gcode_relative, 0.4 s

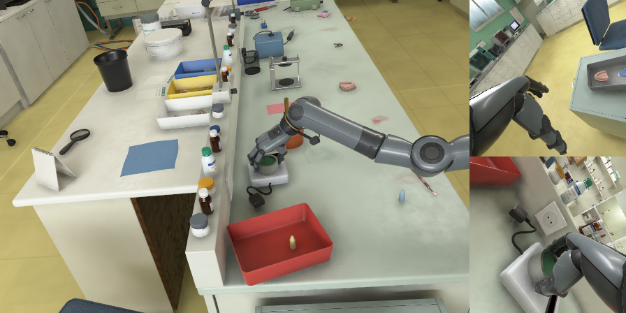R 417 -865 58, -4 -30 -95, 89 -44 10, 59, tips 16 11 124, 27 88 127, 6 84 125, -14 43 57. L 607 -14 259, 0 0 -100, -100 0 0, 96, tips 17 13 122, 29 -106 123, 6 -107 125, -18 -107 121. Camera 1103 -117 792, -50 -66 -56, -73 67 -14

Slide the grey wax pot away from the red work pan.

T1 G91 G1 X-0.6 Y0.2 Z-2.6 A0.0 B0.0 C0.0 S44.4
T1 M100 (thumb) 0.0 -14.3 4.1
T1 M100 (index) -1.0 2.3 -0.5
T1 M100 (middle) 0.0 9.6 3.4
